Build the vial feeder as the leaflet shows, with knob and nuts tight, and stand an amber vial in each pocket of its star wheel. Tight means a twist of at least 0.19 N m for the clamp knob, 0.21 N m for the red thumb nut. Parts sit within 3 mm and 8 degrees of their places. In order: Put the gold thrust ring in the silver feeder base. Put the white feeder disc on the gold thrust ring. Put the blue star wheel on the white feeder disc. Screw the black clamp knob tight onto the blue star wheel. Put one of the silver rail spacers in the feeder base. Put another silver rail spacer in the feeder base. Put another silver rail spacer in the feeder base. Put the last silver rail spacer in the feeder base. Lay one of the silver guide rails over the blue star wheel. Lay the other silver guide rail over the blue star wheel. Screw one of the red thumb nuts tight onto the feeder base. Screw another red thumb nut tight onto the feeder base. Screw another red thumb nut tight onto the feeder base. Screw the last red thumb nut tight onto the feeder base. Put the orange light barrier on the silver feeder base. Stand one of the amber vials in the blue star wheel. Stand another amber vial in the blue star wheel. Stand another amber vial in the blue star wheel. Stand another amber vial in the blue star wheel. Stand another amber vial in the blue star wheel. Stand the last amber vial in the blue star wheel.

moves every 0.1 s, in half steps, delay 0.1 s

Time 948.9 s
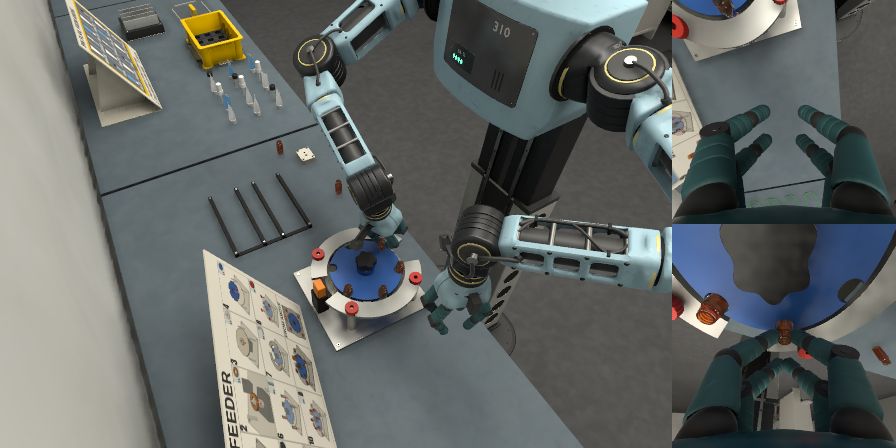C549 R523700415520594526420500560008t518489631i519513631m481505631r481493631e488628470 L545682352500600499598500520028t519522631i519478632m481478631r481522631e616606330

hold
R502500504t500503499i500496499m500494498r500505498
Rt500501500i500499500m500499500r500501500
Rt500498500i500502500m500502500r500498500
Rt500496500i500504500m500504500r500496500
Rt500490499i500509499m500513499r500488499
Rt500489500i500513500m500515500r500486500
Rt500493500i500507500m500513499r500489500
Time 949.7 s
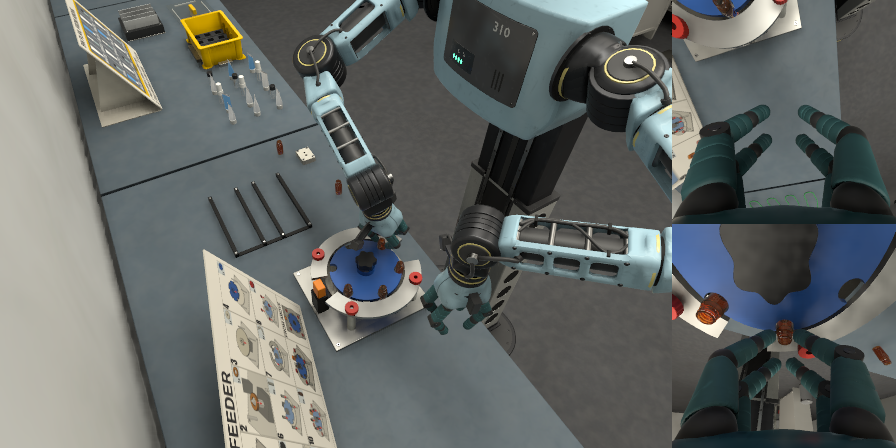C549 R523700415520594526420500560021t518482631i519519631m481512632r481487631e488629470 L545682352500600499598500520028t519522631i519478632m481478631r481522631e616606330

Rt500498500i500501500
hold
Rm500501500
hold
R502498504
R502494504
R501488502
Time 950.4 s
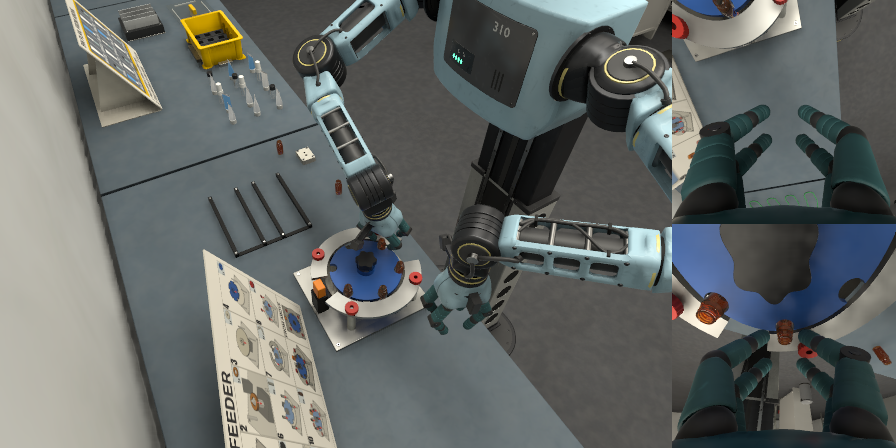C549 R523700415520594527420500560029t518478631i519523631m481522631r481478632e488629470 L545682352500600499598500520028t519522631i519478632m481478631r481522631e616606330

R501482502
R500474504
R500472504
hold
hold
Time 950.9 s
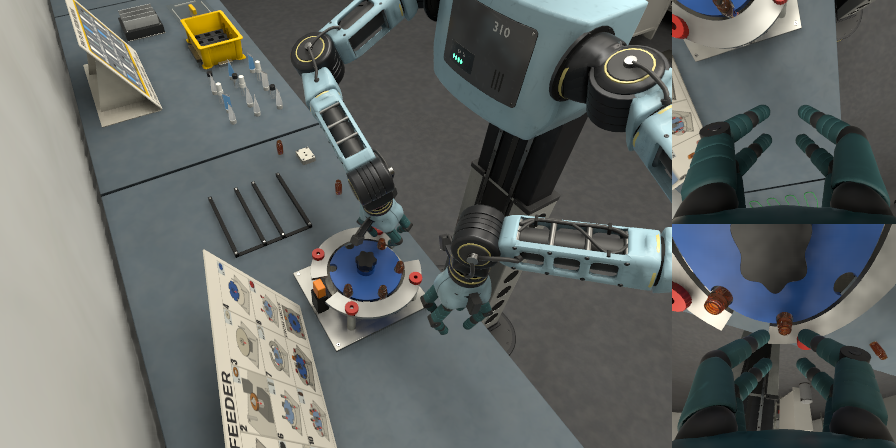C549 R523696415520594526420500560028t518478631i519523631m481522631r481478632e487627470 L545682352500600499598500520028t519522631i519478632m481478631r481522631e616606330

hold
R502498504
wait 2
R499490507500498500500t500498500i500502500m500502500r500498499
R497482513
R496472522501496502500r500498500
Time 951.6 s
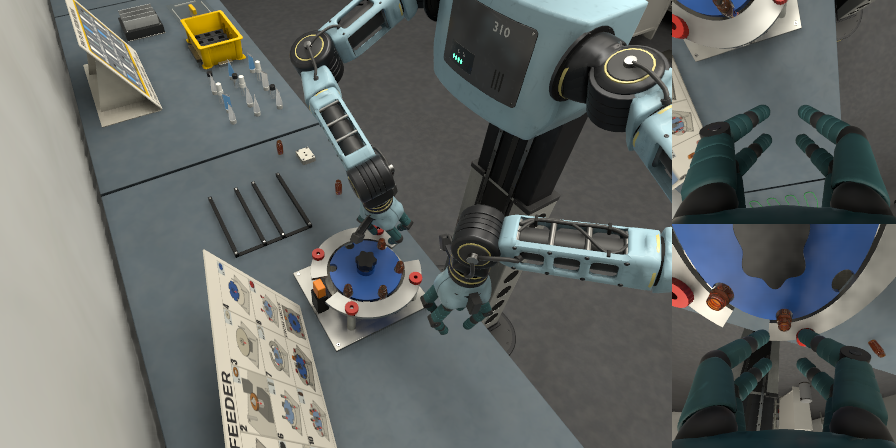C549 R523695415520594527420500560030t518477631i519523631m481523631r481478631e487627470 L545682352500600499598500520028t519522631i519478632m481478631r481522631e616606330

R491466531501494502500
R484472548501490502500
R476480564500488500500
R470492578500486500500
R465498587500486500500
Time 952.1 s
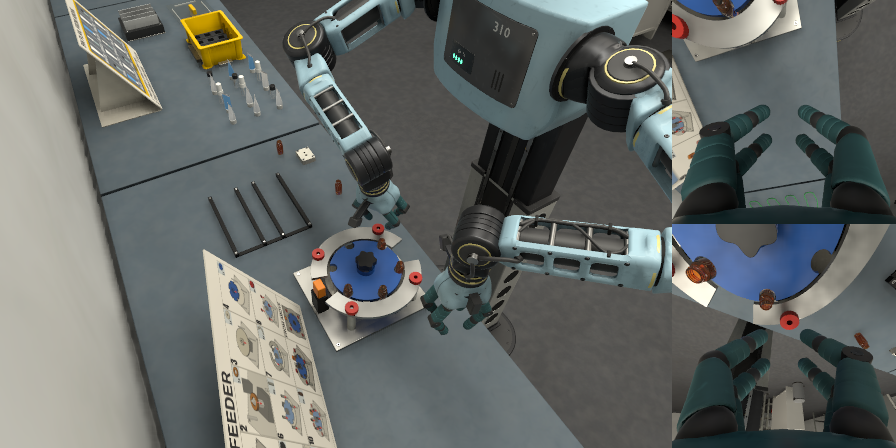C549 R521690423518595527417499556032t518476631i519524631m481524631r481476631e483624476 L545682352500600499598500520028t519522631i519478632m481478631r481522631e616606330

R465502590502484499500
R463504590502484499500
R465506590502484499500
R465506590502486499500
R466504589502486499500
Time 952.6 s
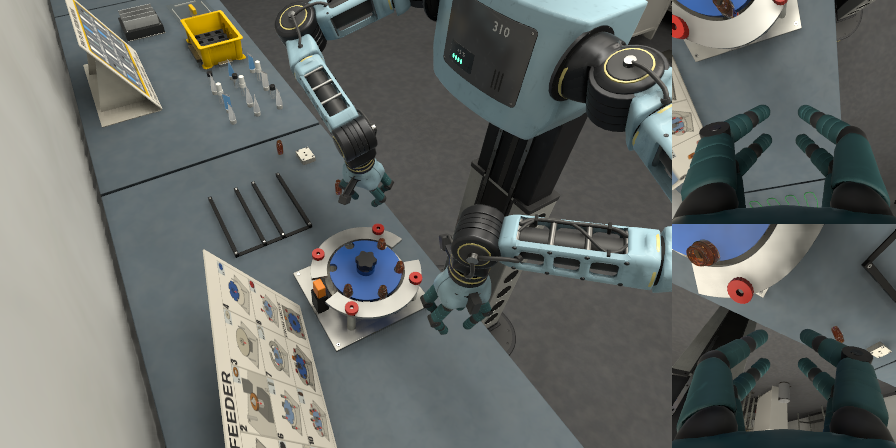C549 R513691440515595529412500547032t518476631i519524631m481524631r481476631e478621491 L545682352500600499598500520028t519522631i519478632m481478631r481522631e616606330

R468504588502486499500
R467502586500484500500
R467502586501484502500
R467504586501484502500
R465506587503486501500
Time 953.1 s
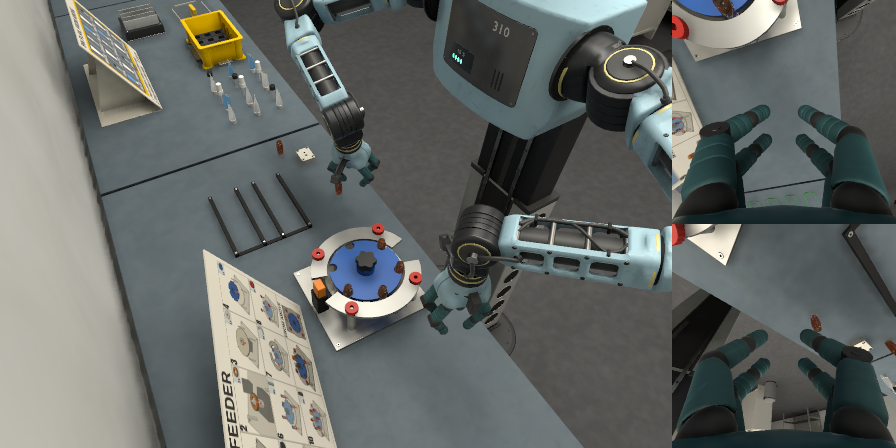C549 R506691457512595530407500537032t518476631i519524631m481524631r481476631e477618507 L545682352500600499598500520028t519522631i519478632m481478631r481522631e616606330

R467512586502486499500
R469518585502486499500
R471532580502486499500
R477544570502488499500
R482556549
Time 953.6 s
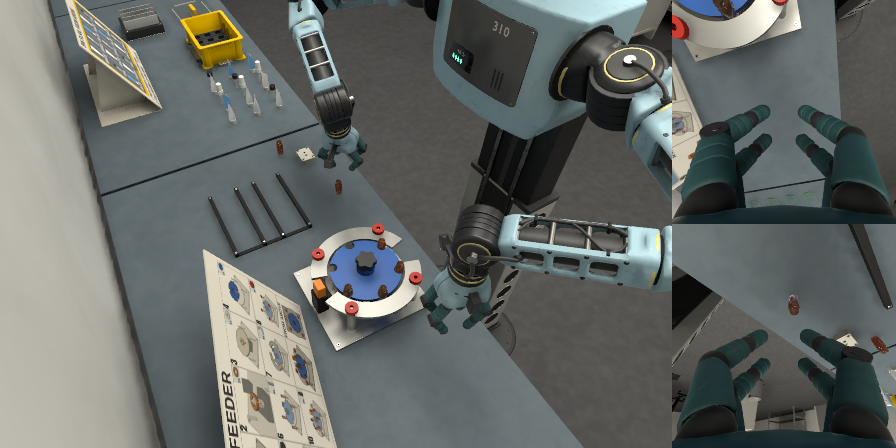C549 R500695474509594532404500528032t518476631i519524631m481524631r481476631e480614523 L545682352500600499598500520028t519522631i519478632m481478631r481522631e616606330

R490562530501494502500
R497560513
R500552504
R501540502
R500530500
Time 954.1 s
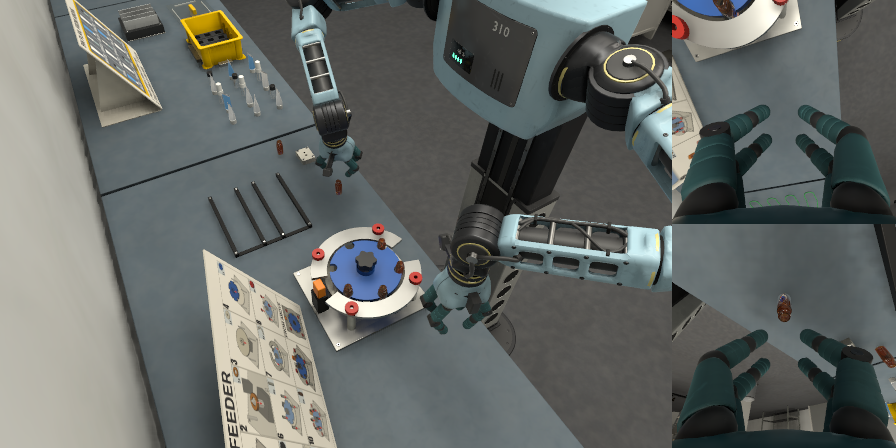C549 R498706478508594533403499525032t518476631i519524631m481524631r481476631e482617525 L545682352500600499598500520028t519522631i519478632m481478631r481522631e616606330

R501518502
hold
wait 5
R502500499
hold
hold
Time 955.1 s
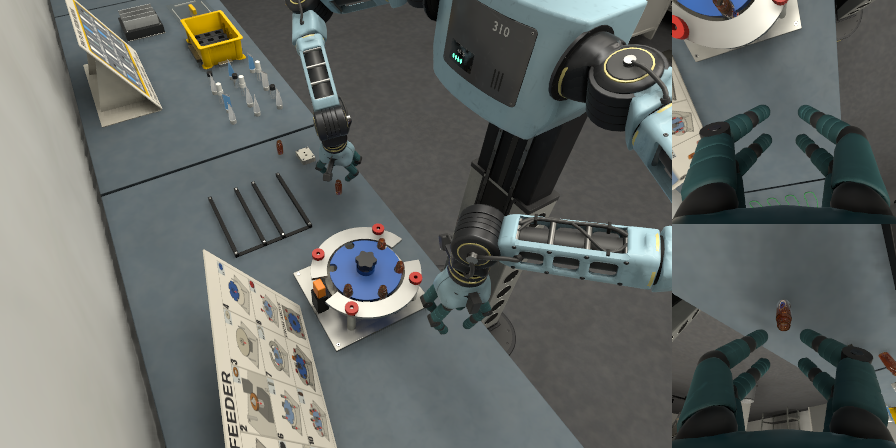C549 R498709478508594533403499525032t518476631i519524631m481524631r481476631e482619524 L545682352500600499598500520028t519522631i519478632m481478631r481522631e616606330

hold
R502504499t500503500i500497500m500497500r500503500
R501510497t500503499i500495499m500494498r500506498
R499516498t500503500i500497500m500497500r500503500
R499518498t500502500i500496500m500495499r500505499
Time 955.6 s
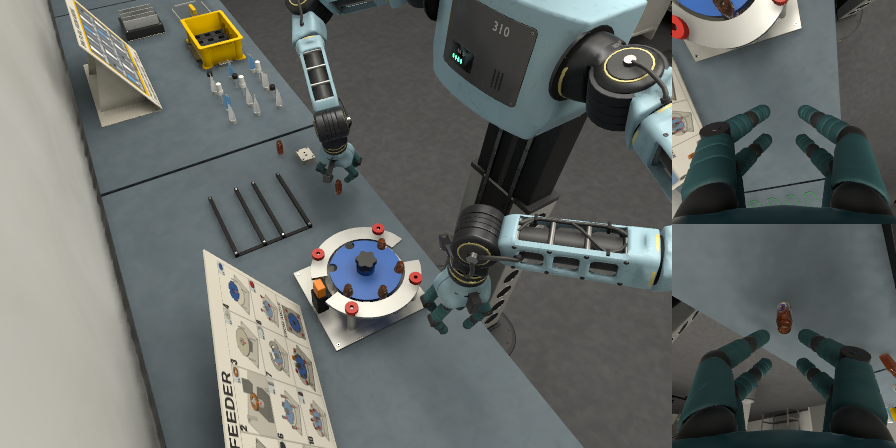C549 R498710478508594533403499525029t518478631i519523631m481522631r481478631e482619523 L545682352500600499598500520028t519522631i519478632m481478631r481522631e616606330

R500514500t500499501i500501501m500501501r500499501
R502512499t500500501i500500501
hold
R503506501t500501500m500501500r500499500
hold
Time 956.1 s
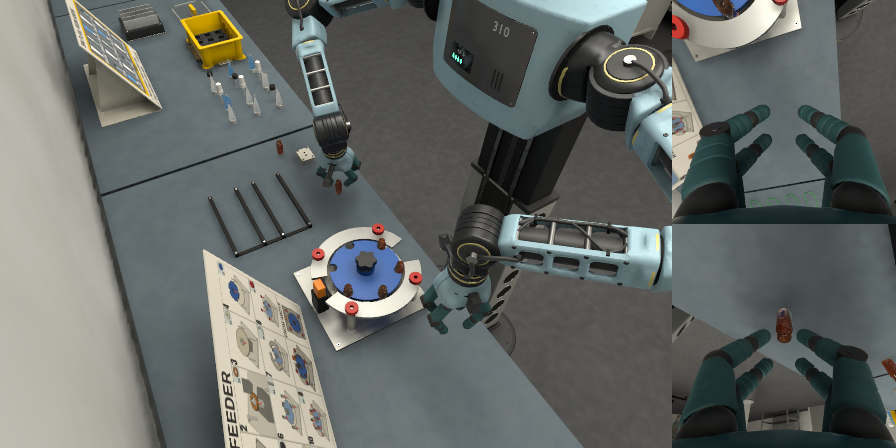C549 R498713477508594533403499525026t518479632i519521631m481521631r481479631e482621522 L545682352500600499598500520028t519522631i519478632m481478631r481522631e616606330

R501502502
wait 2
R501500502t500506500i500494500m500495500r500505500
R500500504
Rt500506500i500494500m500495500r500505500
Rt500506500i500494500m500495500r500505500
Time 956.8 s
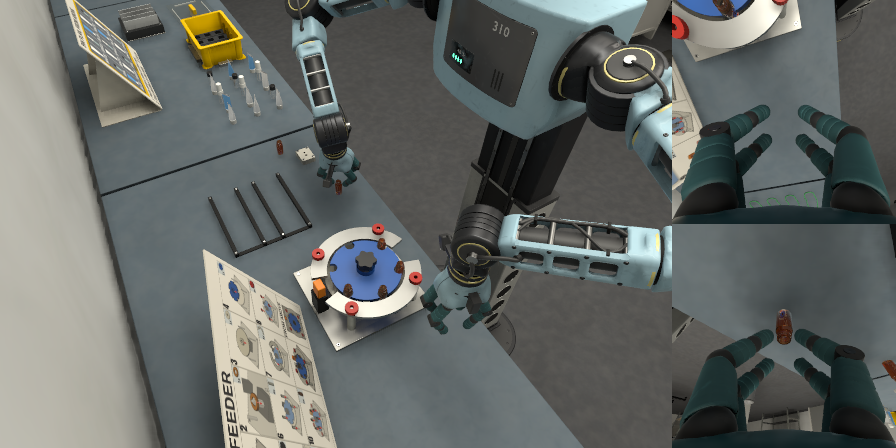C549 R497714477508594533403499525018t518483631i519517632m481518631r481482631e482621522 L545682352500600499598500520028t519522631i519478632m481478631r481522631e616606330

R501500502t500506500i500494500m500495500r500505500
Rt500506500i500494500m500495500r500505500
Rt500500499i500499499m500495500r500505500
Rm500495500r500505500
Rm500495500r500505500
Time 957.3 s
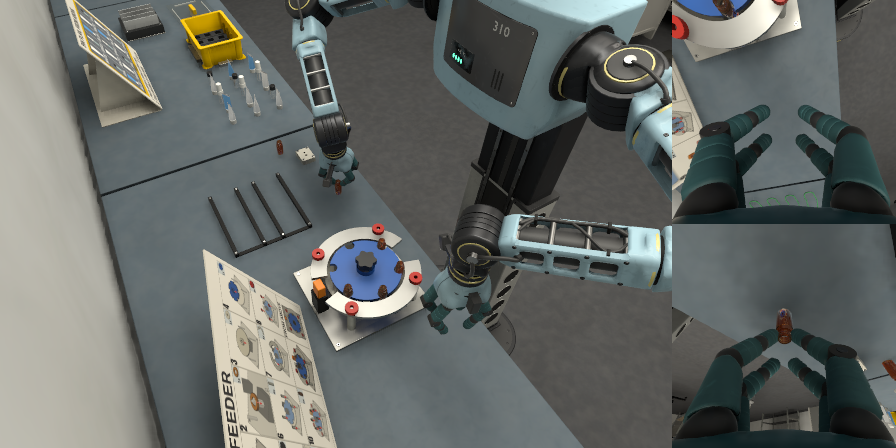C549 R497713478508594532403499525010t518488632i519514633m481512631r481489631e482621522 L545682352500600499598500520028t519522631i519478632m481478631r481522631e616606330

Rm500495500r500505500
Ri500498499m500497500r500503500
Rt500504499i500493498m500496498r500504498
Rt500506498i500490496m500493496r500507496
Ri500491497
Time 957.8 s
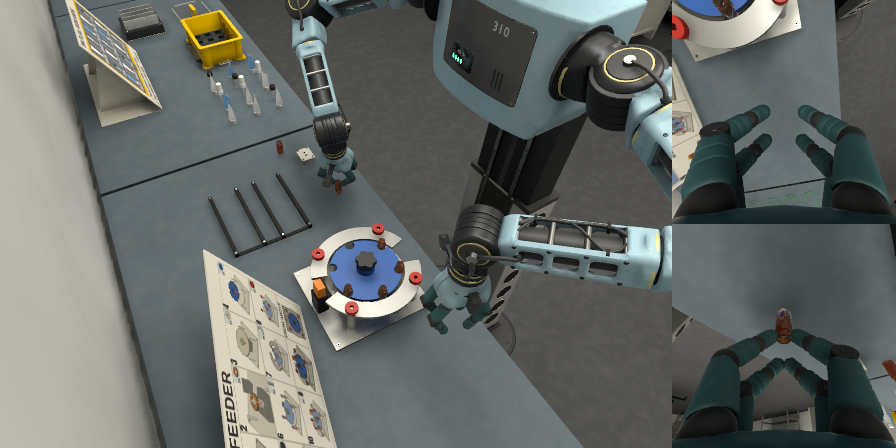C549 R497714478508594533403499525011t518487631i519514631m481507631r481493631e482621522 L545682352500600499598500520028t519522631i519478632m481478631r481522631e616606330

Rt500506498i500491497r500507497
hold
hold
hold
hold
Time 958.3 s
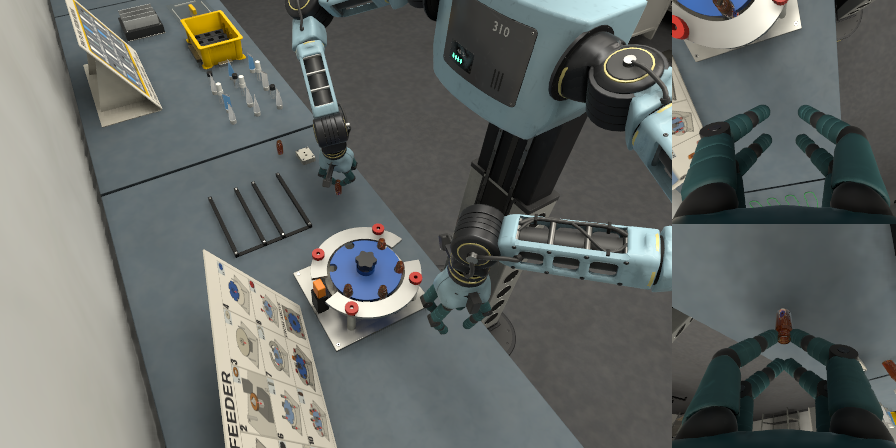C549 R497714478508594533403499525009t518488631i519513631m481506630r481494630e482621522 L545682352500600499598500520028t519522631i519478632m481478631r481522631e616606330

R501492502
R501482502
R500466500499500498500
R500452496
R502444481499496498500
R503440465500492500500
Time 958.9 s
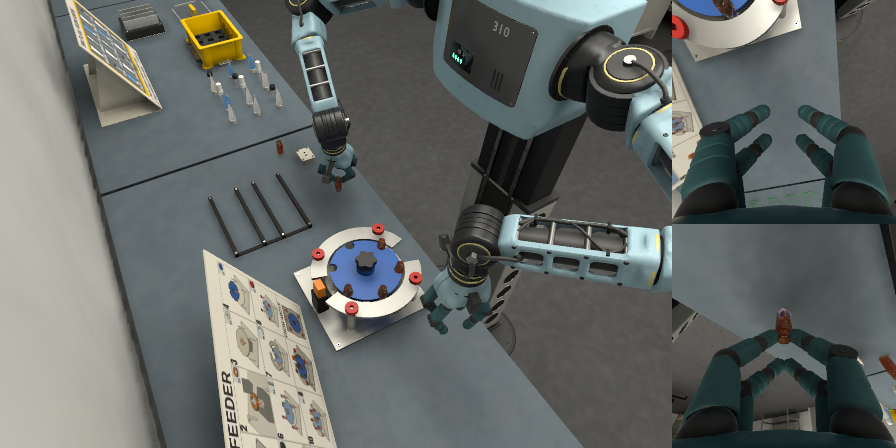C549 R497710477508594532403500525009t518488631i519513631m481506630r481494630e482619523 L545682352500600499598500520028t519522631i519478632m481478631r481522631e616606330

R504442451500488500500
R507444443500484500500e479486450
R508452436500482500500
R508460431500480500500
R508466427500480500500
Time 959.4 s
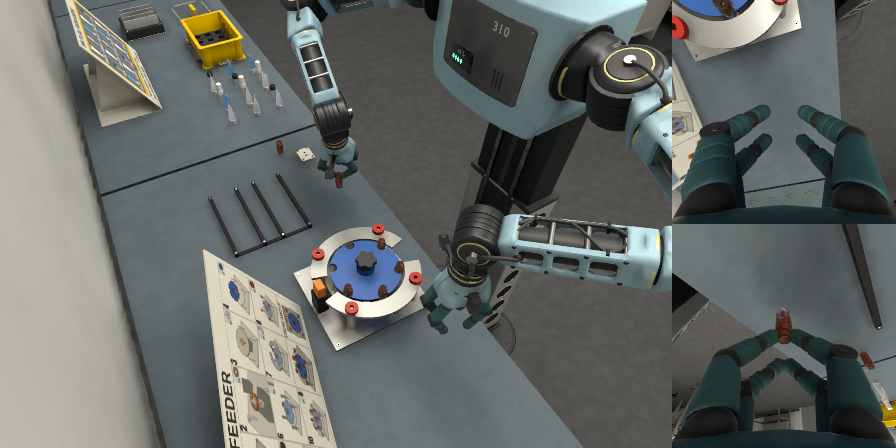C549 R498698468506594532402500517009t518488631i519513631m481506630r481494630e479616517 L545682352500600499598500520028t519522631i519478632m481478631r481522631e616606330

R509470424500480500500
R510472423500480500500
R510472421500480500500
R509474424500478500500
R509474424498478501500
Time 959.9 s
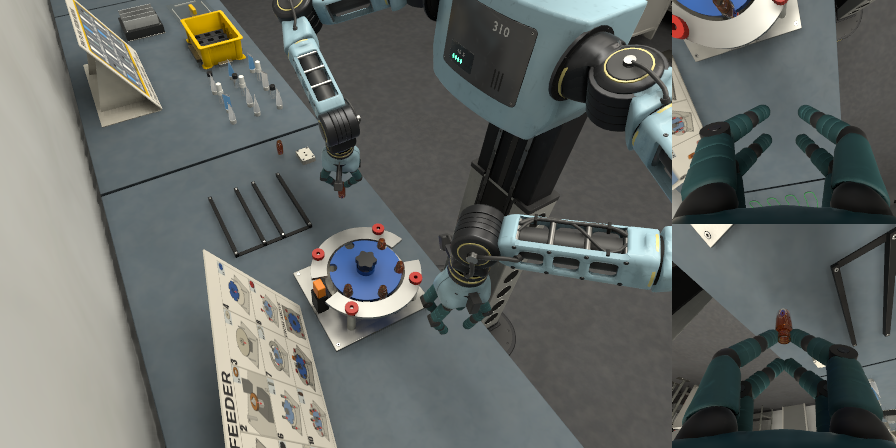C549 R498692453501594533400500504008t518488631i519513631m481506630r481494630e476617502 L545682352500600499598500520028t519522631i519478632m481478631r481522631e616606330

R507480425498478501500
R507484425498480501500
R508490422500482500500
R510492421499482498500
R510494419497482499500
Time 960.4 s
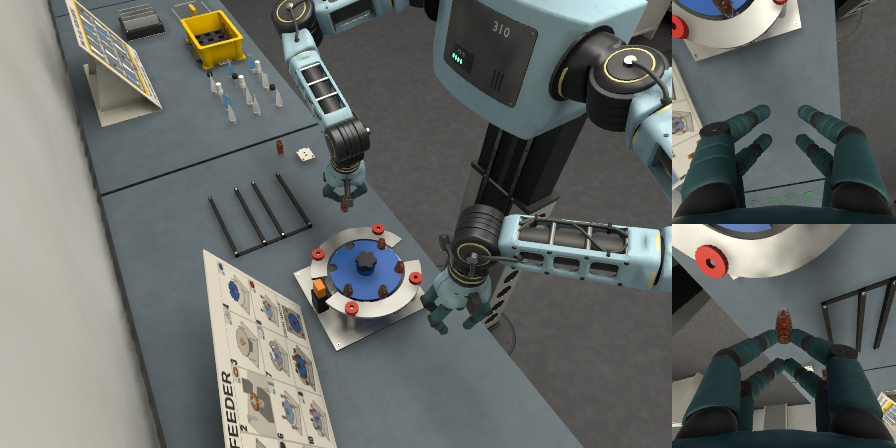C549 R499689438496594533401500490008t518488631i519513631m481506630r481494630e477616487 L545682352500600499598500520028t519522631i519478632m481478631r481522631e616606330

R510498419498482501500
R510504426498482501500
R508510436498484501500
R506518454498488501500
R504524469498492501500
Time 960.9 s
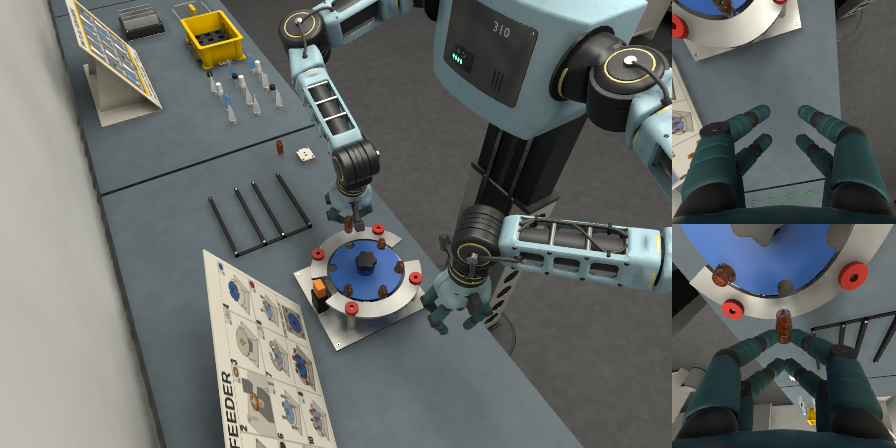C549 R500689422493594533402500478008t518488631i519513631m481506630r481494630e482617472 L545682352500600499598500520028t519522631i519478632m481478631r481522631e616606330

R504524485
R501520493
hold
hold
hold
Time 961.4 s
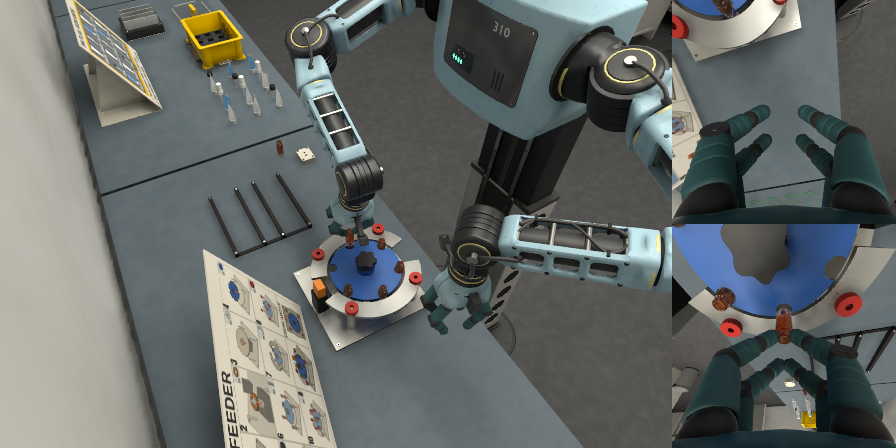C549 R501693418492594532403500475008t518488631i519513631m481506630r481494630e484619468 L545682352500600499598500520028t519522631i519478632m481478631r481522631e616606330

hold
R501502502
R499506503
R499508503
R499506503
R499506503
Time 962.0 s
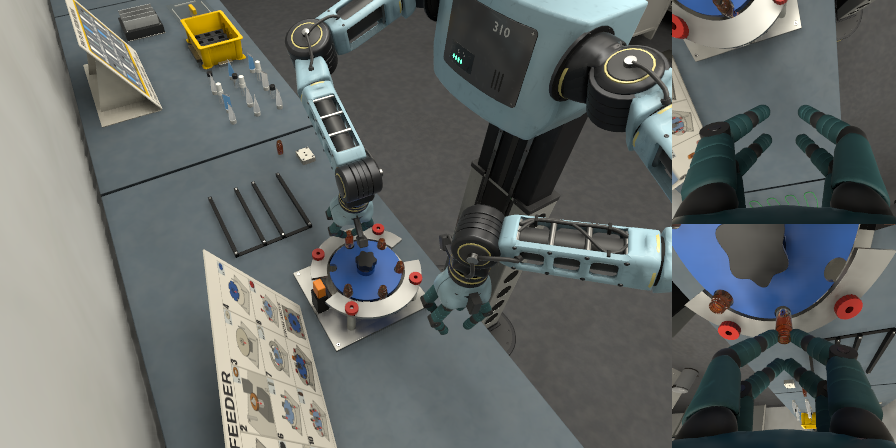C549 R500694417491594532403500475008t518488631i519513631m481506630r481494630e485619468 L545682352500600499598500520028t519522631i519478632m481478631r481522631e616606330

R501504502
hold
hold
R502500504
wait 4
R500498504
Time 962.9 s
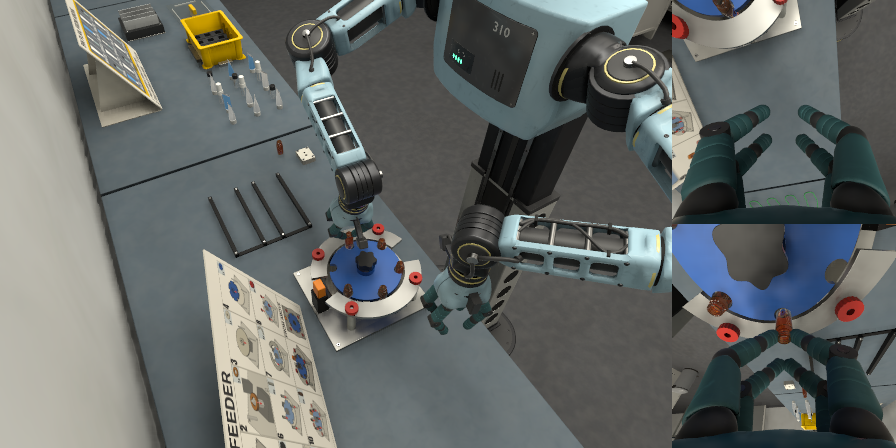C549 R500695417491594532403500475008t518488631i519513631m481506630r481494630e485620468 L545682352500600499598500520028t519522631i519478632m481478631r481522631e616606330

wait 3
R502500504
hold
hold
R502500504
R502500504
R504502503
R504504503
R502504504
R502506504
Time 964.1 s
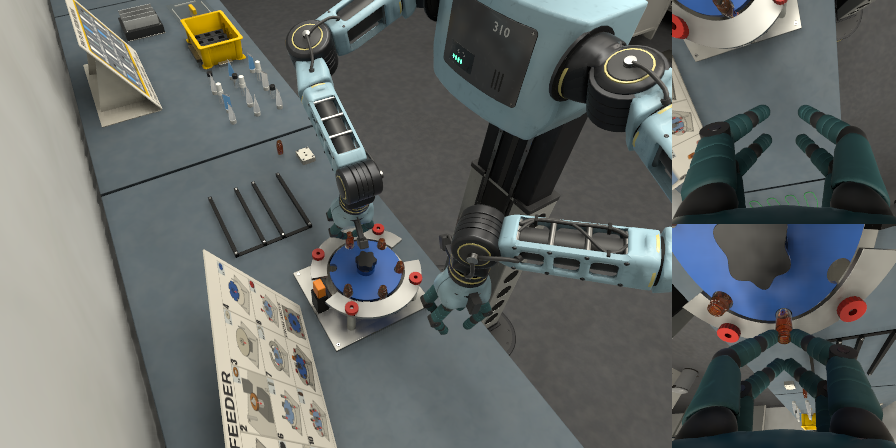C549 R501695418491594532403500475008t518488631i519513631m481506630r481494630e485620468 L545682352500600499598500520028t519522631i519478632m481478631r481522631e616606330

R499508503
R499510503
R501510502
R502512504
R502512504
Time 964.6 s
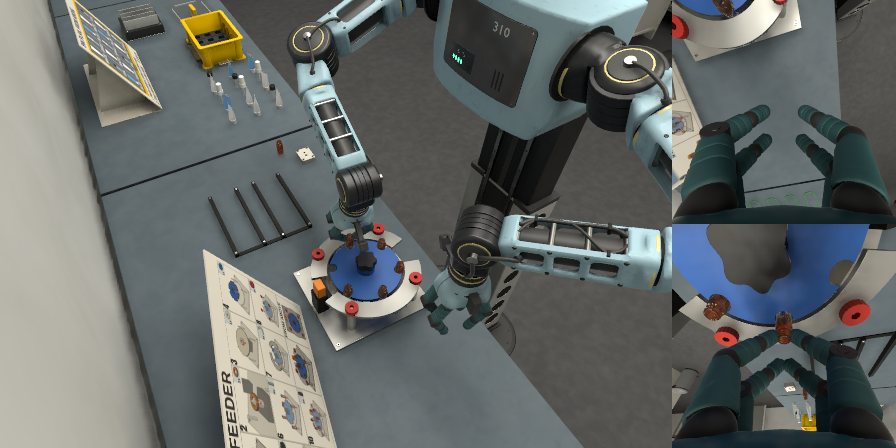C549 R501697418491594532403500475008t518488631i519513631m481506630r481494630e485621468 L545682352500600499598500520028t519522631i519478632m481478631r481522631e616606330

R499510503
R499510503
R499510503
R499510503
hold
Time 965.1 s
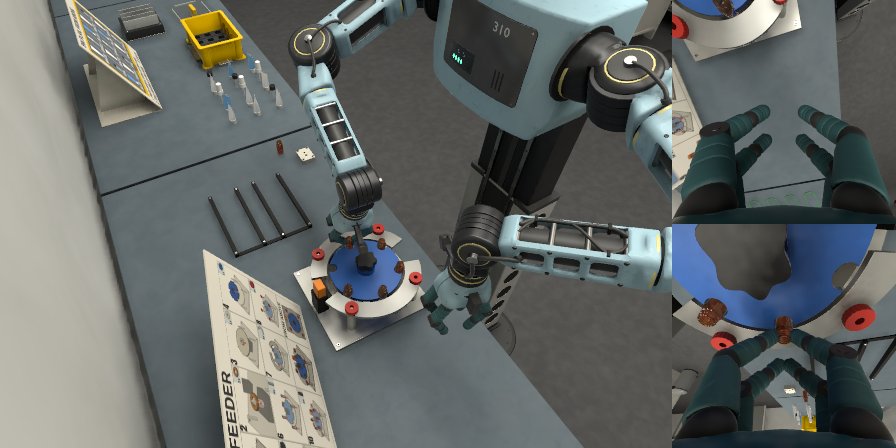C549 R501699418491594532403500475008t518488631i519513631m481506630r481494630e486622467 L545682352500600499598500520028t519522631i519478632m481478631r481522631e616606330

R500504504
R502504504
hold
R501498502
R499498503
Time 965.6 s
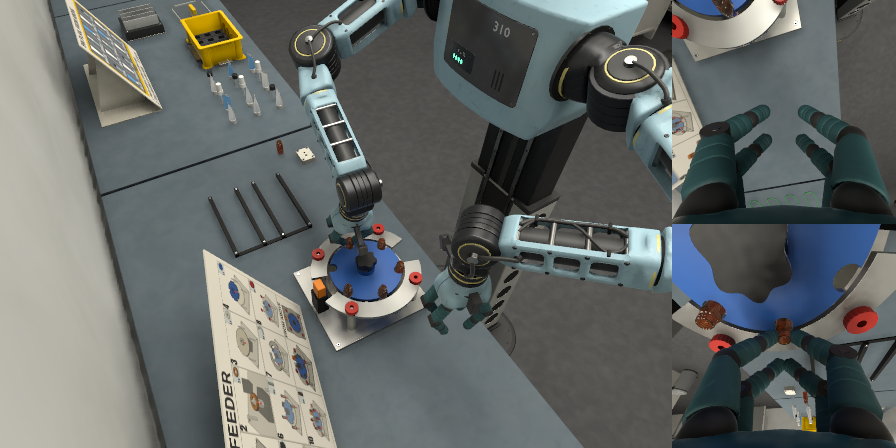C549 R501701418491594532403500475008t518488631i519513631m481506630r481494630e486622467 L545682352500600499598500520028t519522631i519478632m481478631r481522631e616606330

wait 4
Rt500504499i500493498m500495498r500505498
Rt500502499i500497499m500498499r500502499
Rt500499500i500501500m500501500r500499500
Rt500497500i500503500m500503500r500497500
Rt500495500i500505500m500505500r500495500
